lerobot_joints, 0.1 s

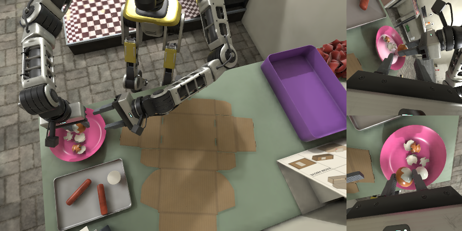R joints 84 7 -67 40 69 -99 5, 605 -118 890, 0 0 -100, 41 -91 0, 42. L joints 61 26 -60 79 104 -41 9, 579 -29 929, 30 -89 -34, -45 -45 77, 56. Torso joints 331. Base. Camera 743 202 1498, -35 -1 -94, -15 99 4
{"right_j1.pos": 83.7, "right_j2.pos": 7.5, "right_j3.pos": -67.1, "right_j4.pos": 39.9, "right_j5.pos": 68.8, "right_j6.pos": -98.9, "right_j7.pos": 5.1, "right_grip.pos": 38, "left_j1.pos": 61.3, "left_j2.pos": 26.3, "left_j3.pos": -59.9, "left_j4.pos": 78.7, "left_j5.pos": 104.5, "left_j6.pos": -40.5, "left_j7.pos": 9.2, "left_grip.pos": 51, "t1.pos": 331.4, "forward.pos": 0.0, "left.pos": 0.0, "turn_left.pos": 0.0}

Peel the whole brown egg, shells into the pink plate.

{"right_j1.pos": 78.4, "right_j2.pos": 7.1, "right_j3.pos": -67.8, "right_j4.pos": 38.8, "right_j5.pos": 66.6, "right_j6.pos": -93.5, "right_j7.pos": 4.3, "right_grip.pos": 30, "left_j1.pos": 61.3, "left_j2.pos": 26.3, "left_j3.pos": -59.9, "left_j4.pos": 78.6, "left_j5.pos": 104.5, "left_j6.pos": -40.6, "left_j7.pos": 9.2, "left_grip.pos": 51, "t1.pos": 331.3, "forward.pos": 0.0, "left.pos": 0.0, "turn_left.pos": 0.0}
